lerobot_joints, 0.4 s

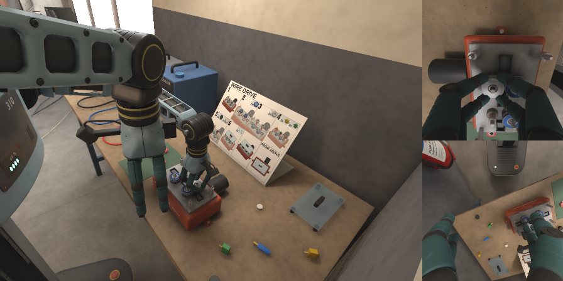R joints -19 147 40 117 -39 74 139, 380 -159 1150, 0 0 -100, 0 100 0, 112, tips 19 -66 131, 19 66 131, -19 66 131, -19 -66 131. L joints 81 12 -91 72 -98 84 -97, 519 18 916, 0 0 -100, -92 -39 0, 11, tips 20 14 129, 19 -13 130, -19 -11 129, -19 12 130. Torso joints 728. Base. Camera 388 -466 1456, 27 76 -58, 95 -29 6
{"right_j1.pos": -18.8, "right_j2.pos": 146.5, "right_j3.pos": 39.9, "right_j4.pos": 116.9, "right_j5.pos": -39.2, "right_j6.pos": 73.8, "right_j7.pos": 139.1, "right_grip.pos": 100, "right_thumb_x.pos": 18.6, "right_thumb_y.pos": -65.8, "right_thumb_z.pos": 131.2, "right_index_x.pos": 18.6, "right_index_y.pos": 65.7, "right_index_z.pos": 131.2, "right_middle_x.pos": -18.6, "right_middle_y.pos": 65.7, "right_middle_z.pos": 131.2, "right_ring_x.pos": -18.6, "right_ring_y.pos": -65.7, "right_ring_z.pos": 131.2, "left_j1.pos": 81.0, "left_j2.pos": 12.1, "left_j3.pos": -91.5, "left_j4.pos": 71.8, "left_j5.pos": -97.7, "left_j6.pos": 83.9, "left_j7.pos": -96.9, "left_grip.pos": 10, "left_thumb_x.pos": 20.0, "left_thumb_y.pos": 13.5, "left_thumb_z.pos": 128.9, "left_index_x.pos": 18.6, "left_index_y.pos": -13.4, "left_index_z.pos": 129.7, "left_middle_x.pos": -18.6, "left_middle_y.pos": -11.4, "left_middle_z.pos": 129.5, "left_ring_x.pos": -18.6, "left_ring_y.pos": 12.4, "left_ring_z.pos": 129.8, "t1.pos": 728.4, "forward.pos": 0.0, "left.pos": 0.0, "turn_left.pos": 0.0}

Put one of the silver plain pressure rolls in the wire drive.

{"right_j1.pos": -18.8, "right_j2.pos": 146.5, "right_j3.pos": 39.9, "right_j4.pos": 116.8, "right_j5.pos": -39.2, "right_j6.pos": 73.8, "right_j7.pos": 139.1, "right_grip.pos": 100, "right_thumb_x.pos": 18.6, "right_thumb_y.pos": -65.8, "right_thumb_z.pos": 131.2, "right_index_x.pos": 18.6, "right_index_y.pos": 65.7, "right_index_z.pos": 131.2, "right_middle_x.pos": -18.6, "right_middle_y.pos": 65.7, "right_middle_z.pos": 131.2, "right_ring_x.pos": -18.6, "right_ring_y.pos": -65.7, "right_ring_z.pos": 131.2, "left_j1.pos": 80.9, "left_j2.pos": 12.2, "left_j3.pos": -91.5, "left_j4.pos": 71.9, "left_j5.pos": -97.7, "left_j6.pos": 83.8, "left_j7.pos": -96.9, "left_grip.pos": 24, "left_thumb_x.pos": 19.0, "left_thumb_y.pos": 21.9, "left_thumb_z.pos": 131.2, "left_index_x.pos": 18.6, "left_index_y.pos": -21.8, "left_index_z.pos": 131.2, "left_middle_x.pos": -18.6, "left_middle_y.pos": -22.1, "left_middle_z.pos": 131.5, "left_ring_x.pos": -18.6, "left_ring_y.pos": 21.9, "left_ring_z.pos": 131.0, "t1.pos": 728.2, "forward.pos": 0.0, "left.pos": 0.0, "turn_left.pos": 0.0}
